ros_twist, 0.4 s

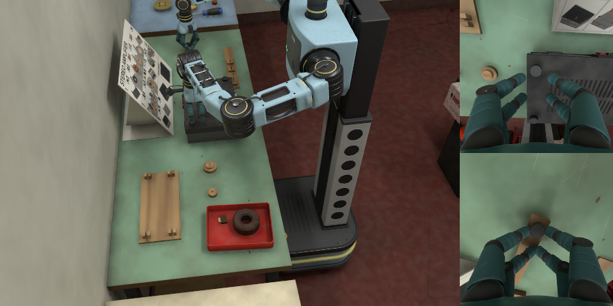R 464 -547 854, 0 0 -100, -92 -39 0, 19, tips 18 -16 131, 19 19 131, -19 4 130, -19 -7 131. L 456 29 952, 0 0 -100, 3 -100 0, 32, tips 19 24 131, 19 -24 131, -19 -23 131, -19 24 131. Base. Camera 428 1248 2030, -5 -68 -73, -99 11 -4

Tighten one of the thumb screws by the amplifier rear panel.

right_twist: {linear: {x: 0.001, y: -0.002, z: 0.055}, angular: {x: 0.00, y: 0.00, z: 0.00}}
right_gripper: {position: 0.004}
right_thumb: {thumb_x: 0.000, thumb_y: 0.000, thumb_z: 0.000}
right_index: {index_x: 0.000, index_y: 0.000, index_z: 0.000}
right_middle: {middle_x: 0.000, middle_y: 0.000, middle_z: 0.000}
right_ring: {ring_x: 0.000, ring_y: 0.000, ring_z: 0.000}
left_twist: {linear: {x: 0.000, y: 0.000, z: 0.000}, angular: {x: 0.00, y: 0.00, z: 0.00}}
left_gripper: {position: 0.031}
left_thumb: {thumb_x: 0.000, thumb_y: 0.000, thumb_z: 0.000}
left_index: {index_x: 0.000, index_y: 0.000, index_z: 0.000}
left_middle: {middle_x: 0.000, middle_y: 0.000, middle_z: 0.000}
left_ring: {ring_x: 0.000, ring_y: 0.000, ring_z: 0.000}
cmd_vel: {linear: {x: 0.000, y: 0.000}, angular: {z: 0.000}}
